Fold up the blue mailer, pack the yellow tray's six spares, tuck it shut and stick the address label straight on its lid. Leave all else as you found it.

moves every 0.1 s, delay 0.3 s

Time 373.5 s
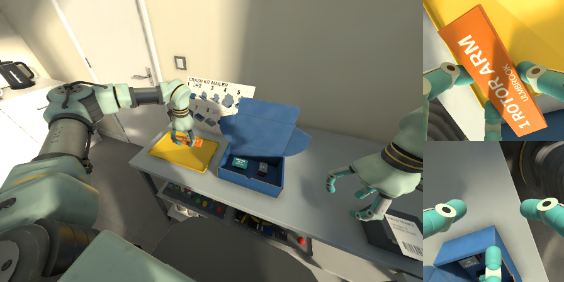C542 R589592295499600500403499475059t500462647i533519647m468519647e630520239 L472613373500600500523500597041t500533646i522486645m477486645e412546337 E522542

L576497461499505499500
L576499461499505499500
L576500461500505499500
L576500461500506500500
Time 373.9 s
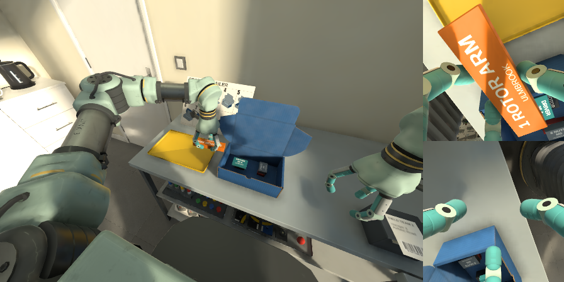C542 R589592295500600500403499475059t500462647i533519647m468519647e630519239 L498608361499600501529500596041t500533646i522486645m477486645e431542343 E522542

L572501463500505500500
L553508472500504499500
L530514483500503499500
L509514493
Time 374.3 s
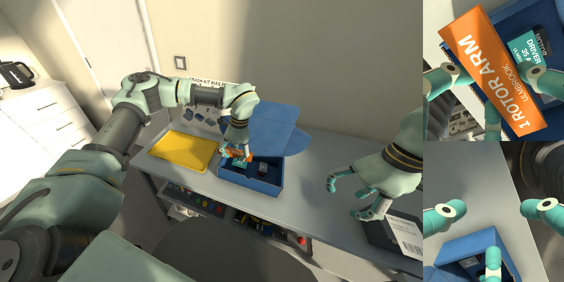C542 R589592295499600500403499475059t500462647i533519647m468519647e630519239 L525608348499600500535500594041t500533646i522486645m477486645e455543345 E522542

hold
hold
hold
hold
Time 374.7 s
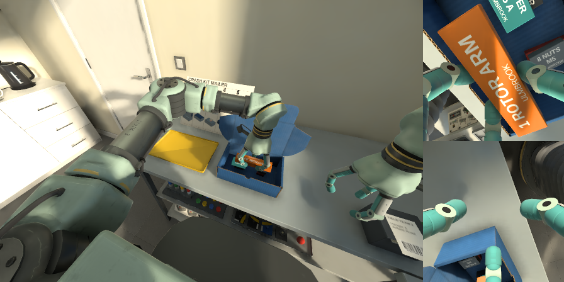C542 R589592295499600500403499475059t500462647i533519647m468519647e629519239 L539612340499600500539501592041t500533646i522486645m477486645e469545343 E522542

Lm498506500
hold
L498499500
L497499500
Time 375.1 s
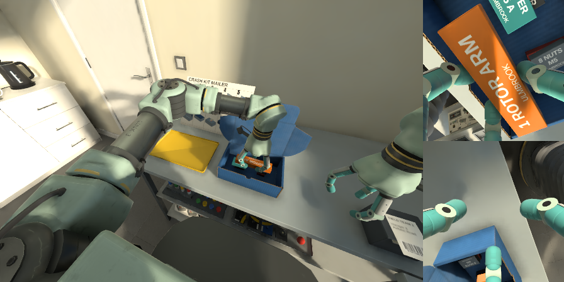C542 R589592295499600500403499475059t500462647i533519647m468519647e630519239 L539613340500600500539500592041t500533646i522486645m477486645e469546343 E522542

hold
hold
hold
L498507499
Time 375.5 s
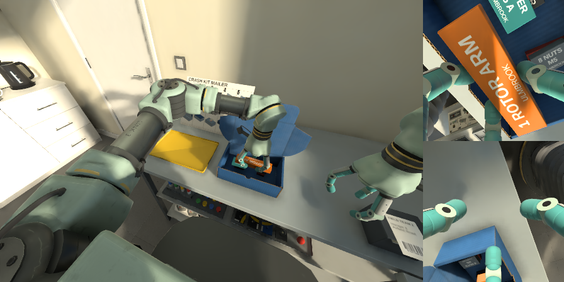C542 R589592295499600500403499475059t500462647i533519647m468519647e630519239 L539613340500600500539500592041t500533646i522486645m477486645e469546343 E522542

L498518499
L498534499
L499545499
L499548499
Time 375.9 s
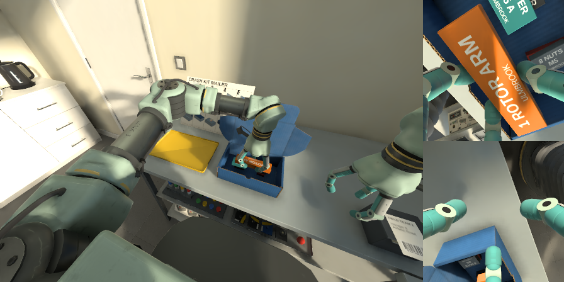C542 R589592295499600500403499475059t500462647i533519647m468519647e630519239 L539614340500600500539500592041t500533646i522486645m477486645e469546343 E522542

L499544499
L499532499
L498521499t500491498i500504500m500504500
L498510499t500497499i500502500m500502500
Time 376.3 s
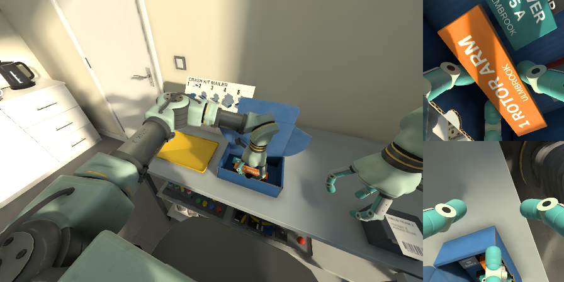C542 R589592295499600500403499475059t500462647i533519647m468519647e630519239 L539629340499600500539501592041t500533646i522486645m477486645e470555344 E522542

Lt500501500i501500500m499500500
Lt500502500i502499500m498499500
Lt500503500i504499500m496499500
Lt500504500i505498500m495498500
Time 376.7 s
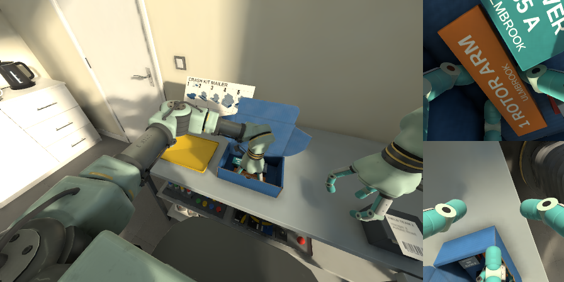C542 R589592295499600500403499475059t500462647i533519647m468519647e630519239 L539637340500600500539500592042t500534647i522486645m478486645e470562343 E522542

Lt500507500i510496501m489495501
Lt500507500i508496501m488494501
Lt500506500i506497501m489494501
Lt500504500m492495500
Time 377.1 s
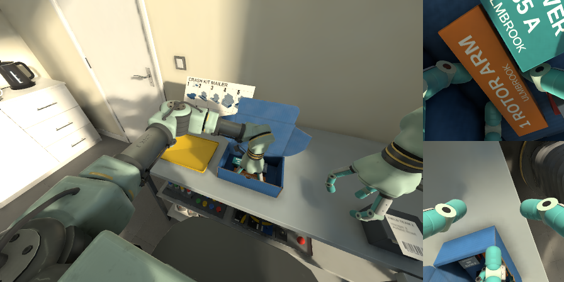C542 R589592295499600500403499475059t500462647i533519647m468519647e630519239 L539637340500600500539500592050t500538646i527484645m474484645e470562343 E522542

Lt500499500i502499500
Lt500496500m497497500
hold
Lt500499500i500501500
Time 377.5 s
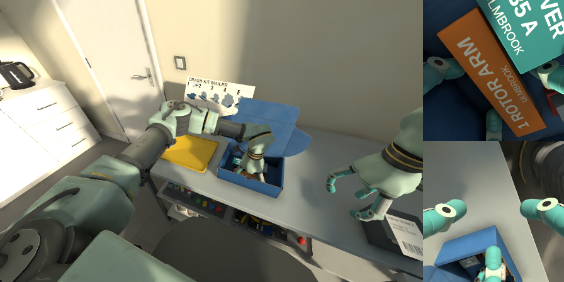C542 R589592295499600500403499475059t500462647i533519647m468519647e630519239 L539637340500600500539500592068t500544646i533481646m462479646e470562343 E522542

Lt500496499i495503499m506503499
Lt500493499i490506498m511506499
Lt500491498i489506497m513507498 E498500
Lt500493499m511506498 E484500
Lt500492499i491505498m508505498 E456500
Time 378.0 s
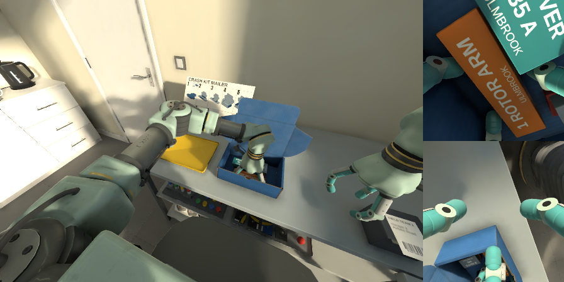C542 R589592295499600500403499475059t500462647i533519647m468519647e630519239 L539637340500600500539500592066t500540646i533481646m461478646e470562343 E522542

Lt500492499i492505499m505504499 E421500
Lt500492499i493506499 E387500
Lt500491498i496507499m504504500 E363500
Li496508498m504505499 E351500
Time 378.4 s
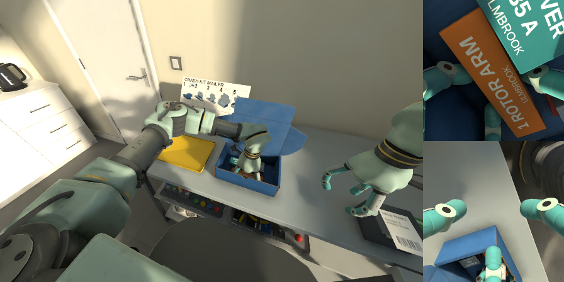C542 R586592299499600500405499470059t500462647i533519647m468519647e629519245 L533637342500600500534500594045t500533645i524485644m474484644e465562342 E520542

Lt500490497 E354500
E370500
E400500
Lt500491498i497509498m503506499 E437500
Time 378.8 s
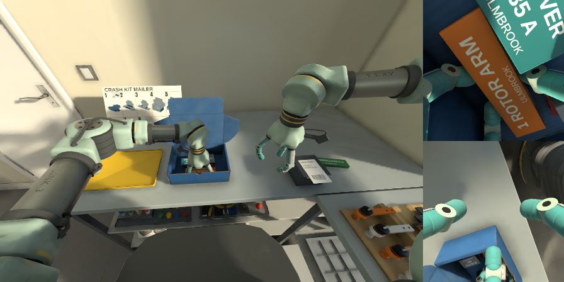C542 R543592332499600500430499429059t500462647i533519647m468519647e607519305 L476637345500600500486500599041t500533646i521486645m476485645e416562313 E492542

hold
hold
hold
hold
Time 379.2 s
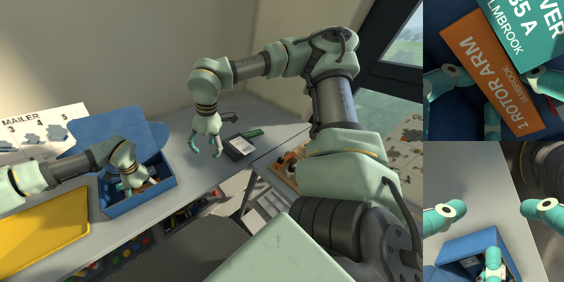C542 R492592341500600499470499405059t500462647i533519647m468519647e562519346 L427637323500600500443500582041t500533646i521486645m476485645e388562267 E465542

Li497509498m501505499
hold
R501499500t500497500i503502500m497502500 L500498499t500493498i501506499m498503500
R507501508500498500500 L501493498t500499500i505499501m493497501
R515504519500495500500t500497500i503502500m497502500 L502484496
R528509536500490500500t500496500i503502500m497502500 L504465494t500499500m495498501
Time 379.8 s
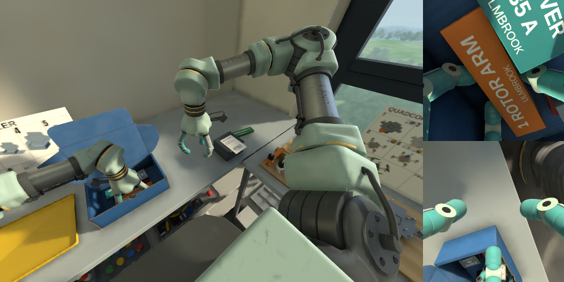C542 R488592341500600499474499404059t500462647i533519647m468519647e556519348 L423637319500600500439500580041t500533646i521487645m476485645e386562262 E462542

R538514550501487500500i503502500m497502500 L504447493i501500501m499500501
R545518558501485500500t500496500i504502500m496502500e537527498 L502435491502498499500t500499500i499500500m501501500
R546519561501484500500e533528498 L495435488504494497500t500501500m501501499
R546520561501484500500e527531499 L477449482510485491500i500500499m501500499
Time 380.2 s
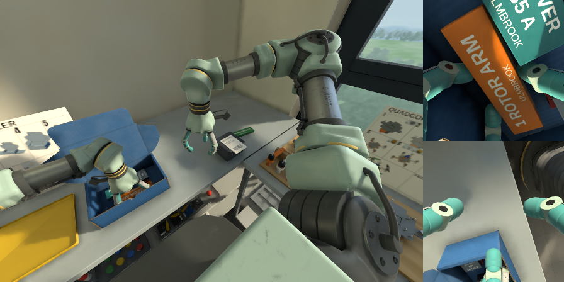C542 R492593346500600499479499402067t500458647i536521647m464521647e562522348 L424633319500600500439500579049t500534647i525485646m470482646e386559261 E462542

R545519561501484499500e520527499 L458466477515477484500t500499499i502500500m502502500
R544519560501484499500e515526500 L444483473518470477500t500495499i498502500m503502500
R544518560501484499500 L439490471519468473500t500492498i492505498m507505498
R545519561501484500500 L439492472518468471500t500498500i499501500m501501500
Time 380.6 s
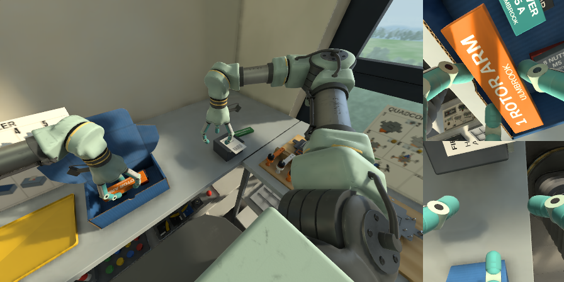C542 R507600367499600499497499400074t500455647i539523647m461522647e574531347 L422611316503600505435498576049t500535647i525485646m471483646e380547254 E462542

R547520562501484500500 L440492474516469469500t500499500i500501500m501501500
R547520562501483500500 L442487480514470464500t500497499i497502499m504502499
R546520561501484499500 L444480487513470460500t500497501i499501501m502501501
R542521557502485500500 L450472498512473458500m502501501
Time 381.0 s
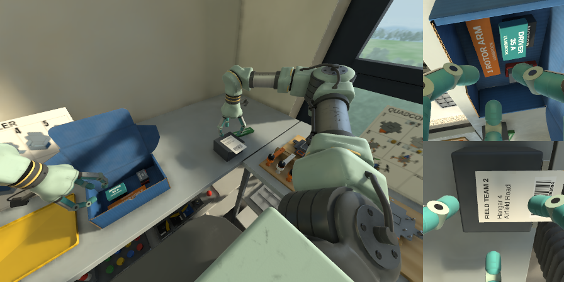C542 R523607389500600499516499401075t500455647i539523647m461523647e579539347 L404607308525592531412508547038t500529645i521488645m476486645e365559223 E462542

R537522552502486500500 L458466508510476458500t500498501m502501501
R526523537502490500500 L466461518509480458500i498501500
R514524521 L472457525507483458500t500499500i500499500m500500501
R504518506501498500500 L478462524506488462500t500498499i497501499m502501499
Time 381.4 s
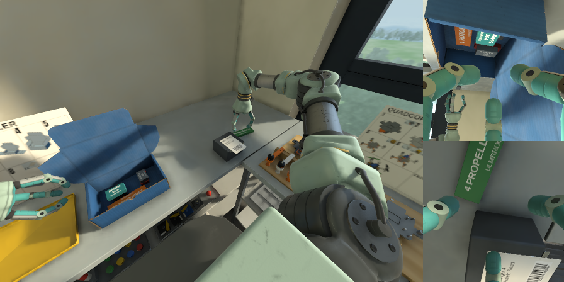C542 R539615410500600499534499406075t500455647i539523647m461523647e574543350 L385600304546568557412543519035t500527646i521488646m477487646e363570200 E462542

R500509500 L484471519505492470500t500499500i501499500m501500500
L491484511503495481500
L496492505m500500501
hold
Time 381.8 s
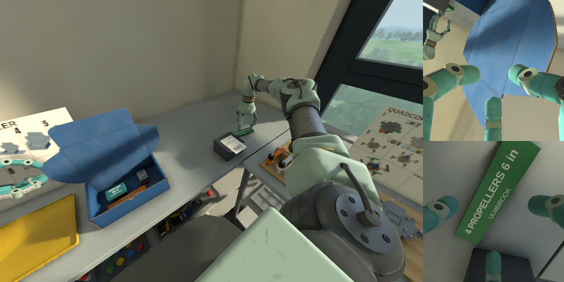C542 R546624420500600499542500409075t500455647i540523647m461523647e566550353 L374586311558536573440580507033t500525646i520488646m479488646e365576202 E462542

hold
hold
hold
hold
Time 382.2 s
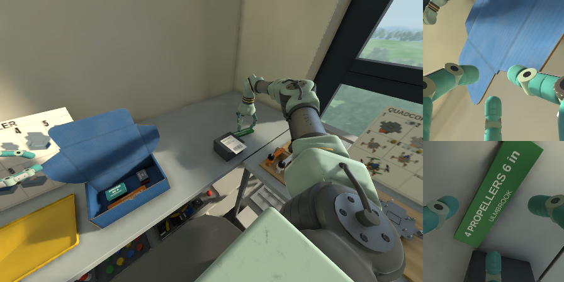C542 R546624420500600500543500410075t500455647i540523647m461523647e566550353 L371582315559525577454588507032t500524646i521488646m479488647e365578206 E462542

L501499498
L502499498
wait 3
R501507498500499500500
R503517497
R503528497500498500500
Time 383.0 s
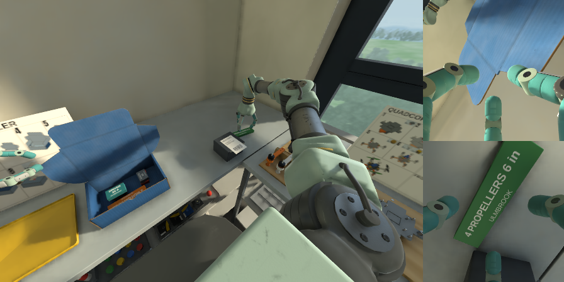C542 R546624420500600500543500410075t500455647i540523647m461523647e566550353 L372582315559525577454588507032t500524646i521488646m479488647e365578206 E462542

R503531497
R501527498
R501520498
R500510498
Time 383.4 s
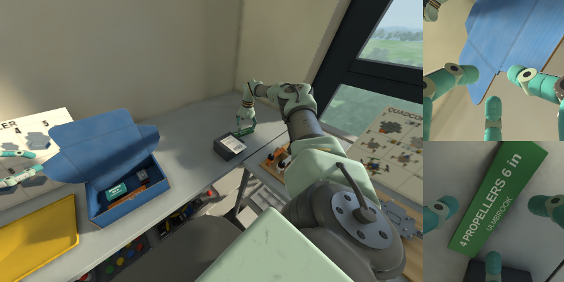C542 R547631420500600500544500410075t500455647i540523647m461523647e566553354 L372582315559525577454588507032t500524646i521488646m479488647e365578206 E462542

R500504498
hold
Rt500504500i496498500m504498500
Rt500512500i489494500m511494500
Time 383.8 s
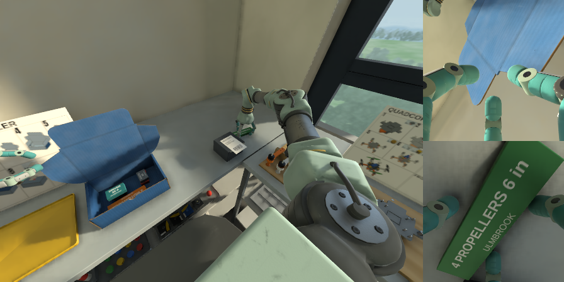C542 R547638420500600500544500410075t500455647i539523647m461523647e565558354 L372582315559525577454588507032t500524646i521488646m479488647e365578205 E462542

Rt500512500
Rt500502499i497498499m503498499
Rt500504498i494496498m506496498
Rt500508498i491494497m509494497
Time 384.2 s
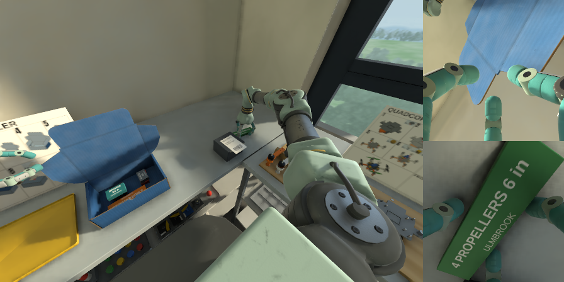C542 R547638420500600500544500410062t500462647i534520647m466520647e564558354 L372582315559525577454588507032t500524646i521488646m479488647e365578206 E462542

Rt500509498m509494497
Rt500510498i493494498m507494498
Rt500511498i496493499m504493499
Ri498493499m502493499
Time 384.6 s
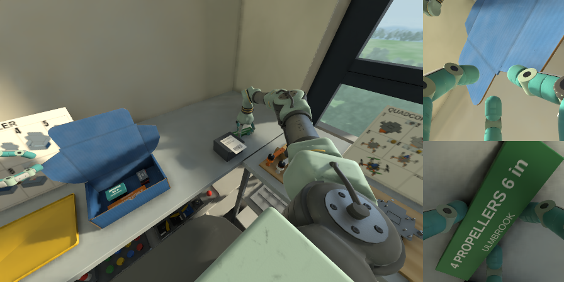C542 R547638420500600500544500410052t500464646i528518645m473518645e564558354 L372582315559525577454588507032t500524646i521488646m479488647e365578206 E462542

Rt500510498i499493499m501492499
hold
R500496498
R500486498i500492499m501492499
R500473498
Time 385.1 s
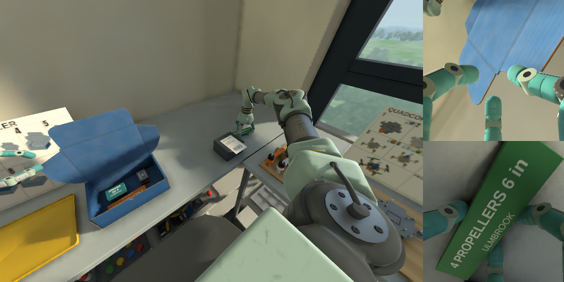C542 R547638420500600500544500410048t500464646i525517645m475517645e564558354 L372582315559525577454588507032t500524646i521488646m479488647e365578206 E462542

R500453498
R500439497i494495498m506495498
R496430495
R489433489
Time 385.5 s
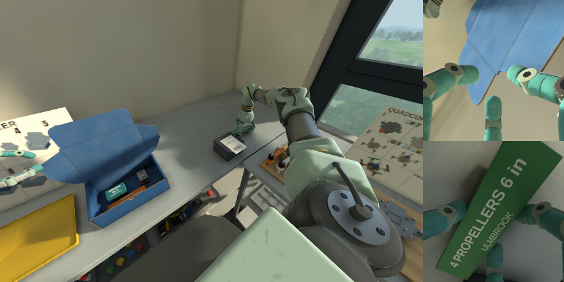C542 R547633420500600500544500410049t500463647i526516645m475516645e565556354 L372582315559525577454588507032t500524646i521488646m479488647e365578205 E462542

R470451476500499499500
R453473462500498499500i498494499m502494499
R440490453500497499500 L500499499
R436497450499497500500t500510497i499494499m500493499
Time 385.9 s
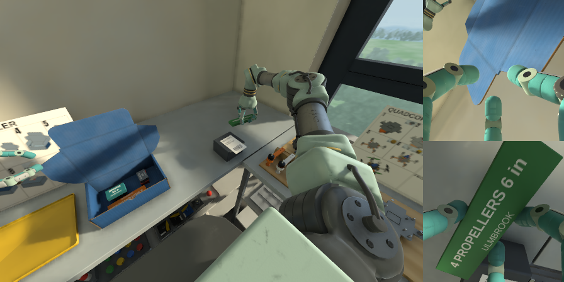C542 R545611418499600500544501410046t500464647i523517645m478517645e569545352 L372582315559525577454588507032t500524646i521488646m479488647e365578206 E462542

R435498449499497500500
R435500449499497501500
R435500449t500509498i500493499
R436500449500498501500
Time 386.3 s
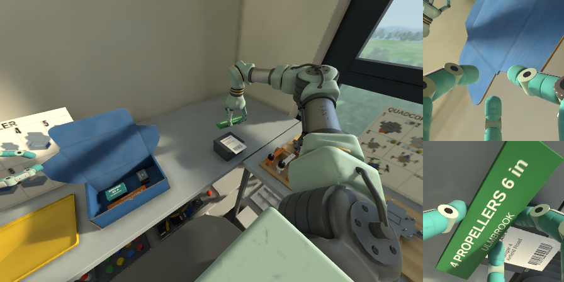C542 R525607403500600500547500412045t500464647i523517645m478516645e572539350 L372582315559525577454588507032t500524646i521488646m479488647e365578206 E462542

R435499449500497500500
R435500449
R435500449499497500500
R436500449499497501500
